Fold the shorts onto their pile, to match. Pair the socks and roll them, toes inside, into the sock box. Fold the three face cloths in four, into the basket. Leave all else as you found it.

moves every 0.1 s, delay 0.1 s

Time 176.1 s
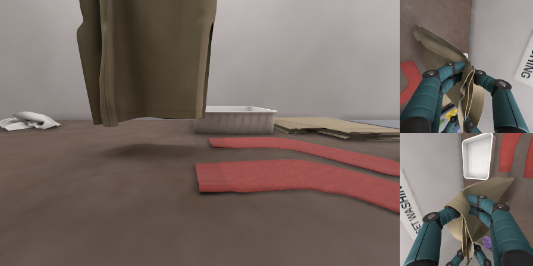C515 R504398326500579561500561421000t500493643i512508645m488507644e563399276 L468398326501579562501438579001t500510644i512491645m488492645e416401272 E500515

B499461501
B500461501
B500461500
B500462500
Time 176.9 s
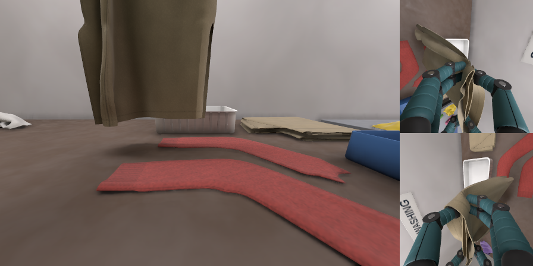C515 R504398326500579561500561421000t500493643i512508645m488507644e563399277 L468398326501579562501438579001t500510644i512491645m488492645e416401272 E500515

B500467500
B499468500
B499469500
B500471500
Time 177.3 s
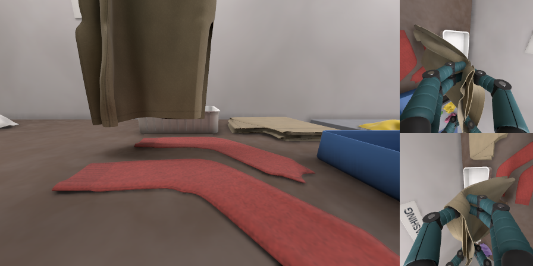C515 R504398326500579561499561421000t500493643i512508645m488507644e562399276 L468398326501579562501438579001t500510644i512491645m488492645e415401272 E500515

B500472500
B500474500
B500476500
B500477501
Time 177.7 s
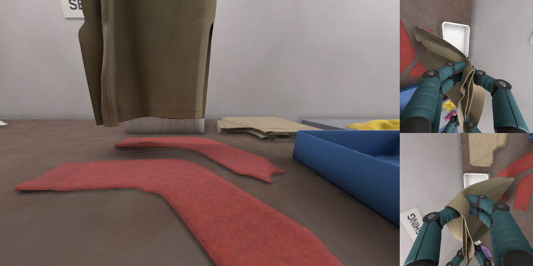C515 R504398326500579561499561421000t500493643i512508645m488507644e562399276 L468398326501579562501438579001t500510644i512491645m488492645e415401272 E500515

B500478501
B500481500
B499482500
B499484500
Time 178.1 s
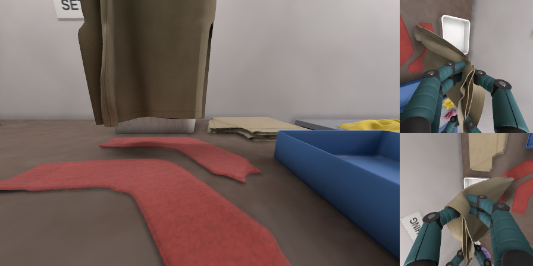C515 R504398326500579561499561421000t500493643i512508645m488507644e562399276 L468398326501579562501438579001t500510644i512491645m488492645e415401271 E500515

B500486500
B500488500
B500490500
B500492500
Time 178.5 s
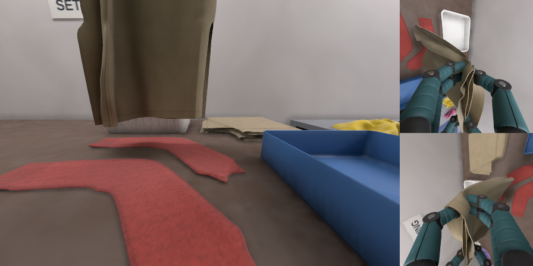C515 R504398326500579561499561421000t500493643i512508645m488507644e561399276 L468398326501579562501438579001t500510644i512491645m488492645e414401272 E500515

B500494500
B500496500
hold
B500499500
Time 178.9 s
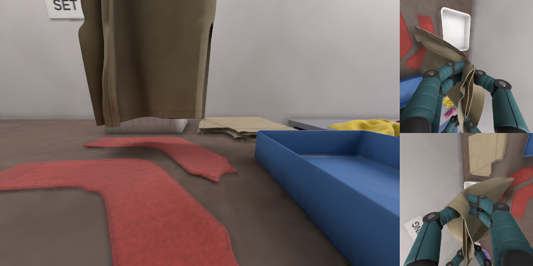C515 R504398326500579561499561421000t500493643i512508645m488507644e561399277 L468398326501579562501438579001t500510644i512491645m488492645e414401272 E500515

hold
B500498500
B500497500
B500496500
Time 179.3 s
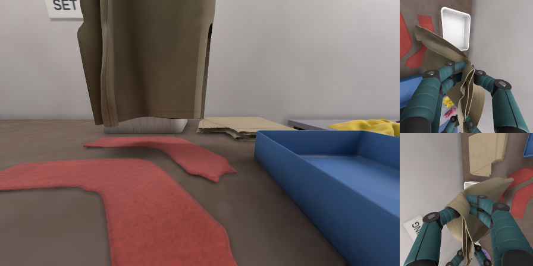C515 R504398326500579561500561421000t500493643i512508645m488507644e561399277 L468398326501579562501438579001t500510644i512491645m488492645e414401272 E500515

B500495500
B500494500
B500494500
B500493500
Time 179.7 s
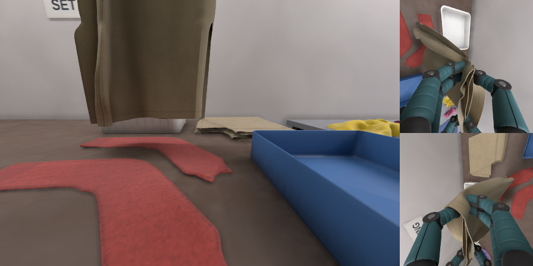C515 R504398326500579561500561421000t500493643i512508645m488507644e561399277 L468398326501579562501438579001t500510644i512491645m488492645e414401272 E500515

B500492500
B500492500
B500491500
B500491500
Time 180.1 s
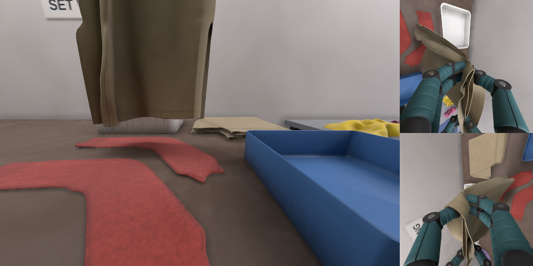C515 R504398326500579561500561421000t500493643i512508645m488507644e561399277 L468398326501579562501438579001t500510644i512491645m488492645e414401272 E500515

B500490500
B500490500
B499490500
B499489500
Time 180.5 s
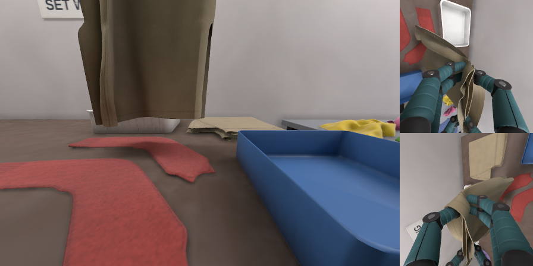C515 R504398326500579561500561421000t500493643i512508645m488507644e561399276 L468398326501579562501438579001t500510644i512491645m488492645e414401271 E500515

B500489500
B500489500
B500489500
B500490500
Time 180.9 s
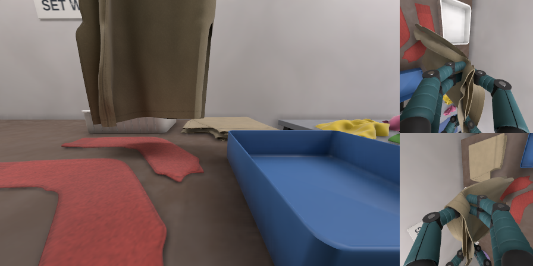C515 R504398326500579561500561421000t500493643i512508645m488507644e562399276 L468398326501579562501438579001t500510644i512491645m488492645e414401272 E500515

B500490500
B500490500
B500490500
B500491500
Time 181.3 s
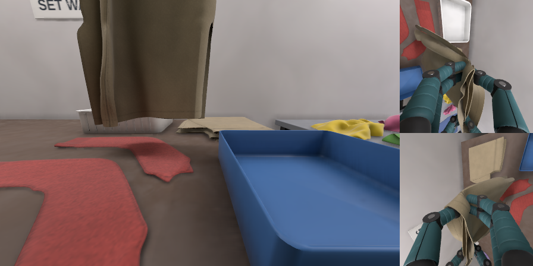C515 R504398326500579561500561421000t500493643i512508645m488507644e562399277 L468398326501579562501438579001t500510644i512491645m488492645e414401272 E500515

B500491500
B500492500
B500492500
B500493500
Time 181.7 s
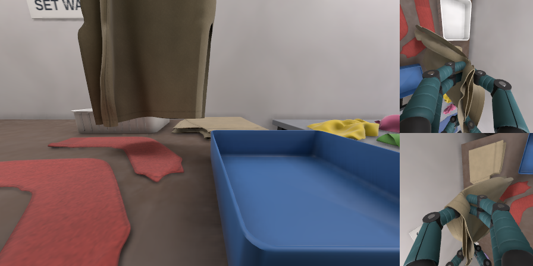C515 R504398326500579561500561421000t500493643i512508645m488507644e561399277 L468398326501579562501438579001t500510644i512491645m488492645e414401272 E500515

B500494500
B500495500
B500496500
B500497500
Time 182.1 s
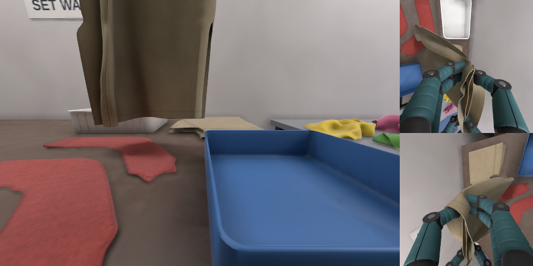C515 R504398326500579561500561421000t500493643i512508645m488507644e561399277 L468398326501579562501438579001t500510644i512491645m488492645e414401272 E500515

B500497500
hold
hold
hold
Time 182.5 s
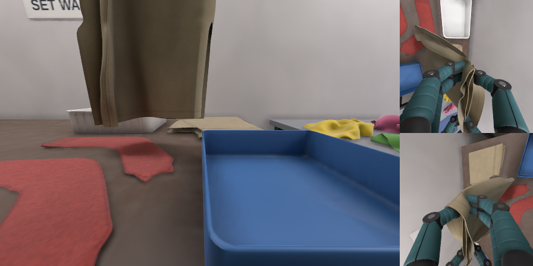C515 R504398326500579561499561421000t500493643i512508645m488507644e561399277 L468398326501579562501438579001t500510644i512491645m488492645e414401272 E500515

hold
hold
hold
hold
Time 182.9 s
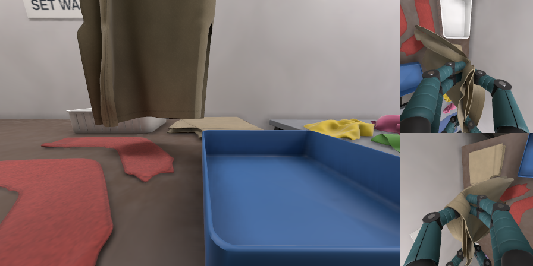C515 R504398326500579561500561421000t500493643i512508645m488507644e561399277 L468398326501579562501438579001t500510644i512491645m488492645e414401272 E500515

hold
L500500500
hold
hold
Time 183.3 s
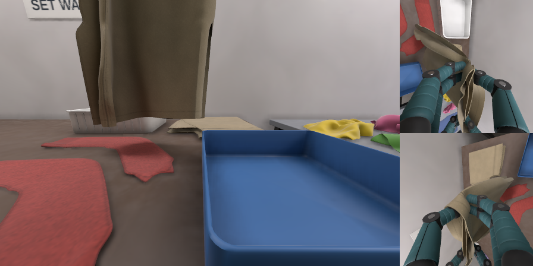C515 R504398326500579561500561421000t500493643i512508645m488507644e561399277 L468398326501579562501438579001t500510644i512491645m488492645e414401272 E500515

hold
hold
hold
hold
hold
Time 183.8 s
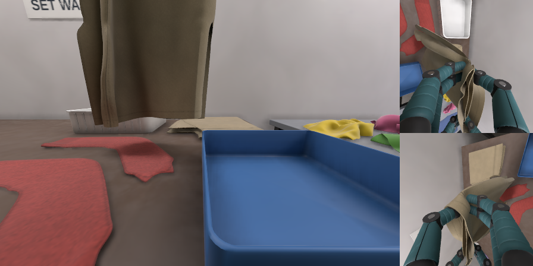C515 R504398326500579561500561421000t500493643i512508645m488507644e561399277 L468398326501579562501438579001t500510644i512491645m488492645e414401272 E500515

L500500500
hold
hold
hold
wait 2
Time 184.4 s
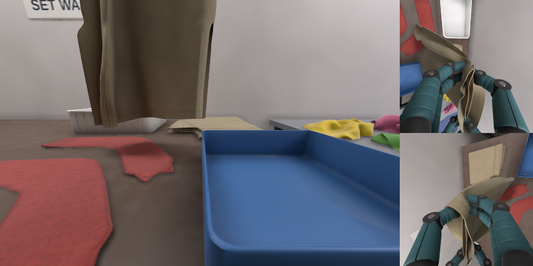C515 R504398326500579561500561421000t500493643i512508645m488507644e561399277 L468398326501579562501438579001t500510644i512491645m488492645e414401272 E500515

hold
hold
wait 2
R503500501 L503499501501500500500
R506500503501500500500 L506499502
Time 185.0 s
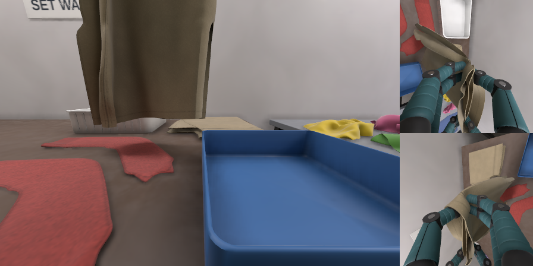C515 R505398326500579561500561421000t500493643i512508645m488507644e561399277 L468398327501578562501438578001t500510644i512491645m488492645e414401272 E500515

R511500505 L511500505501500500500
R516500507501500500500 L516500507501500500500
R521500510501500500500 L520500509501500500500
R524500511501500500500 L524500511501500500500
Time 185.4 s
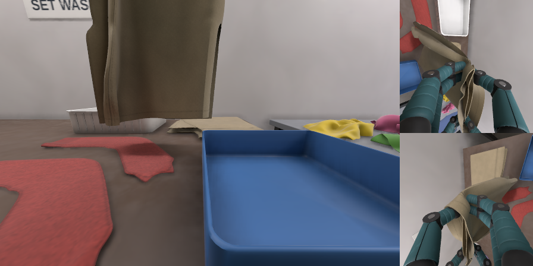C515 R511398329500578563500563422000t500493643i512508645m488507644e567401278 L475398329501578563501437578001t500510644i512491645m488492645e419400274 E500515

R526500513502500500500 L527500513502500500500t500482490
R528501514 L528500514
R530501515 L530500515
R530500516501500500500 L530500516501500500500
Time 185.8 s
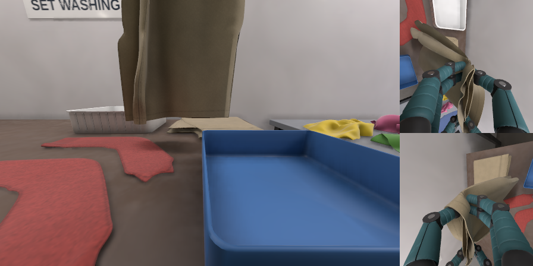C515 R523398335500577564500564423000t500493643i512508645m488507644e576403278 L487398335501577564501436577001t500510644i512491645m488492645e431399277 E500515

R530500517 L530500517502500500500
R529501517501501500500 L529500517
R528501517502501500500 L527500516502500500500
R525501517 L525500516
